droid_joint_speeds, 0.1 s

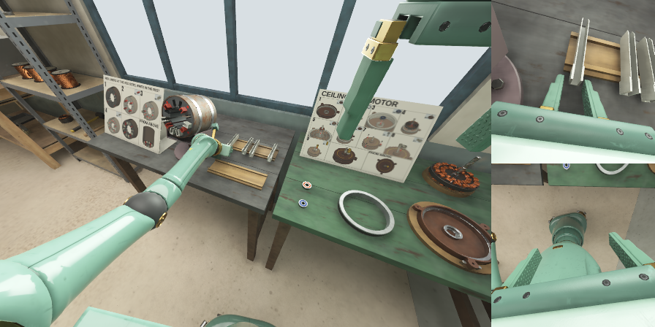R joints 137 35 -80 111 -97 135 -145, 324 -128 437, 0 0 -100, 0 -100 0, 110. L joints 54 9 -22 50 40 -51 8, 749 202 17, 72 -18 -67, -24 -97 0, 30. Torso joints 311. Base. Camera 157 13 530, 70 12 -70, 16 -99 0

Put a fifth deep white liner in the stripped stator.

[0.00, 0.00, 0.00, 0.00, 0.00, 0.00, 0.00, 0.00, 0.02, -0.01, 0.00, -0.03, 0.00, 0.01, -0.01, 1.00, 0.000, 0.000, 0.000, 0.00]
